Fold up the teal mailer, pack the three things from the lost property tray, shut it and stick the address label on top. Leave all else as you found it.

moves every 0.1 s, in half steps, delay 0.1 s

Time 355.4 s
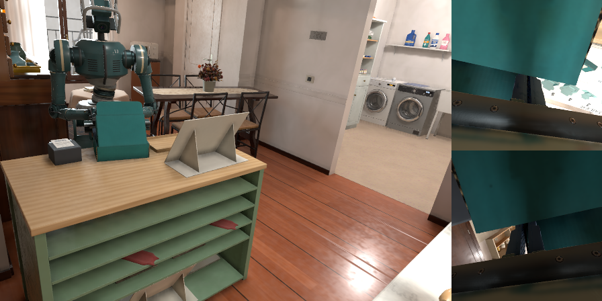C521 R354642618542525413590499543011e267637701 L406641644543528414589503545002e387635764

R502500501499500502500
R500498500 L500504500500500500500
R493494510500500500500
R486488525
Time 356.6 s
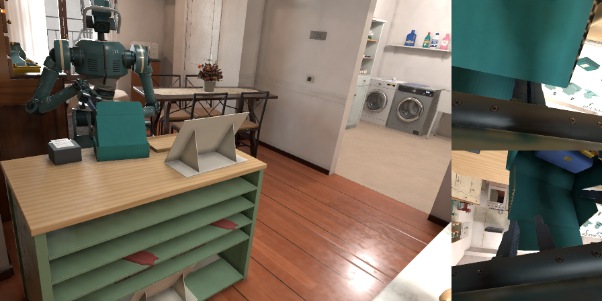C521 R348612641565545439547540579026e248628679 L406641644542527414590502545002e389635765

R549406502489438557500
R563420483490440555500
R571440465491444552503
R573470451493450546500
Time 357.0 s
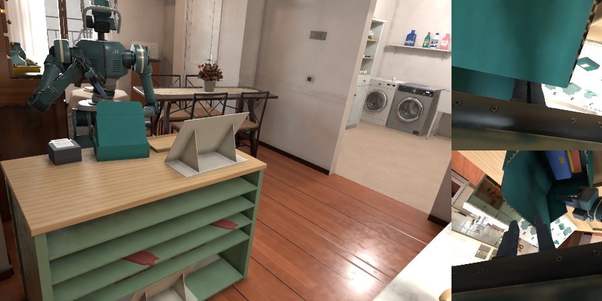C521 R359594639564568463490554583026e270612650 L406641644542527414590502545002e389635765

R565500451495462536500
R547530468497480518496
R527544487499494504500
R511532497
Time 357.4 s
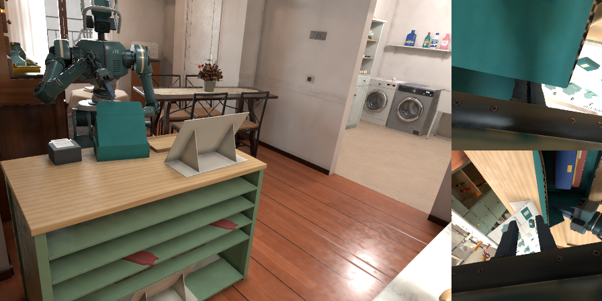C521 R371595631555580474461552576025e283598641 L406641644542527414590502544002e389635765

hold
hold
R500502500500500500500
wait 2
R498512512499502502500
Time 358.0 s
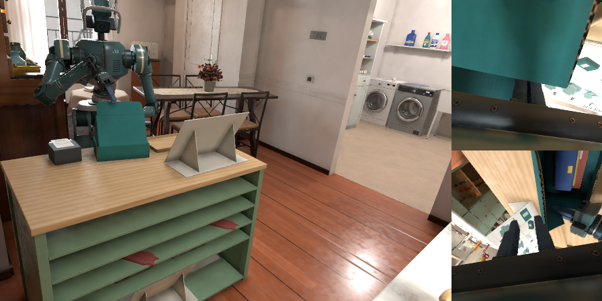C521 R372598631555579474461552576025e282600642 L406641644542527414590502545002e389635765

R499524525499502504511
R500532529500504508500
R503536524502506513521
R510544516505508518500
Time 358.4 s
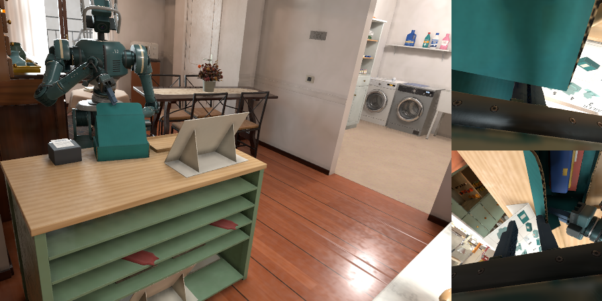C521 R371601635552581473461551576035e283602643 L406642644543526413589502545002e389635765

R515548505506508521510
R518552495510508522500
R521552492515508525500
R522548490520508531500
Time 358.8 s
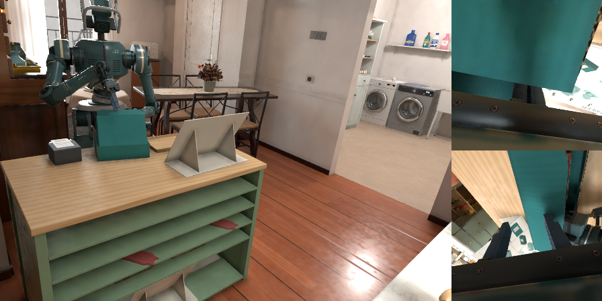C521 R373609636538589474458542581054e289601645 L406642644543528414589502545002e389635765

R521542492527508535490e557458496 L498498499
R518536497536506540500e558434488
R515532498544504542500e562420489
R512526495540502535495e555430498
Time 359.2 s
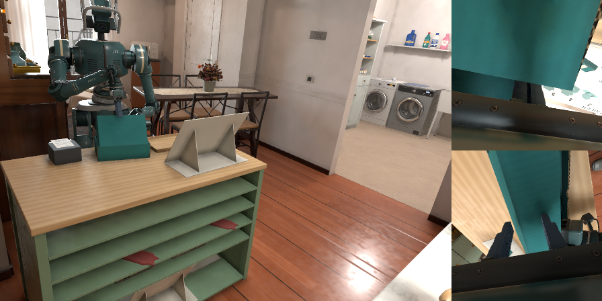C521 R376618635512599491455513588044e301592644 L407642644543528414589502546002e389635765

R511518493530502519500e539454503
R509514490519502508490e524476505
R506514487511500503494
R503514490506500502500
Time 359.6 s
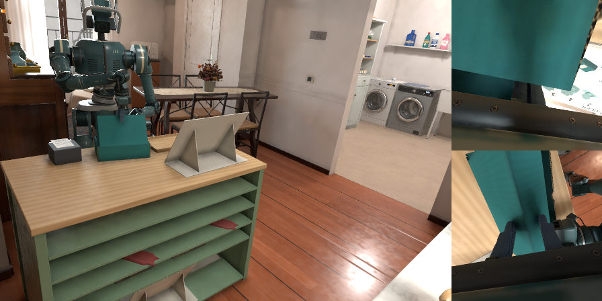C521 R378620634494599514456485588036e310581644 L407642644543528414589502546002e389635765

hold
R501506496 L496498499500502500524
hold
hold
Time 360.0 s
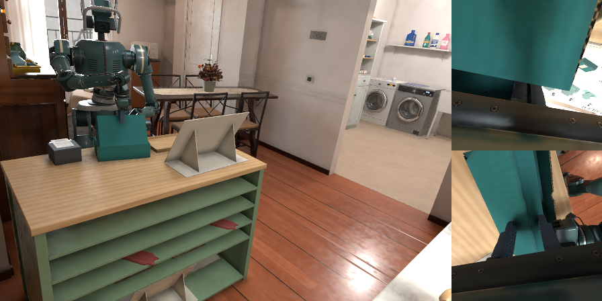C521 R378621633493598517456481588036e311580645 L407642644543528414589502545006e389635765

L498500499
hold
hold
L497500510
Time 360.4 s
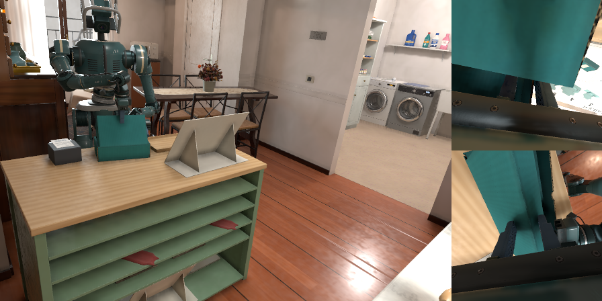C521 R378621633493598517456481588036e311580645 L406641644543528414589502545026e389635765

R501508498496500499500 L488498528
R498510501491500495500 L477498548
R496514507485500493500e470516489 L472496560
R492520512480502490500e461516482 L484494560
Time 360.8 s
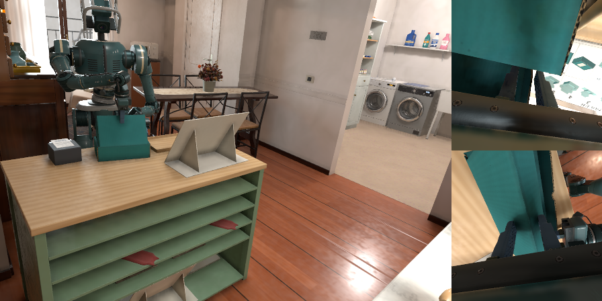C521 R378622634494599515456484588036e310581644 L403641649542528414589502545026e388635770

R489526516474502488500e453518482 L512496552
R489532517471500485500 L540494541
R488536519467500484500 L556490536
R489538517467500484500 L555486519511500505500e579474509
